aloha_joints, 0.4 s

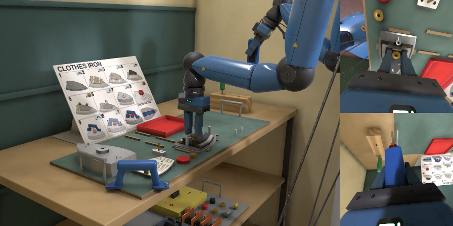R joints 17 -1 135 14 -106 -20, 463 -280 289, 50 8 -86, -17 99 0, 46. L joints -4 1 95 0 -96 -88, 442 191 64, 0 0 -100, 100 -2 0, 27. Torso joints 769. Base. Camera -165 1154 427, 57 -78 -26, -81 -59 1
[-0.065, 0.015, 1.659, 0.004, -1.674, -1.530, 0.29, 0.295, -0.022, 2.356, 0.236, -1.846, -0.346, 0.49, 0.769, 0.000, 0.000, 0.000]

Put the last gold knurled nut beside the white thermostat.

[-0.068, 0.019, 1.655, 0.002, -1.678, -2.432, 0.29, 0.295, -0.021, 2.359, 0.236, -1.849, -0.345, 0.38, 0.769, 0.000, 0.000, 0.000]
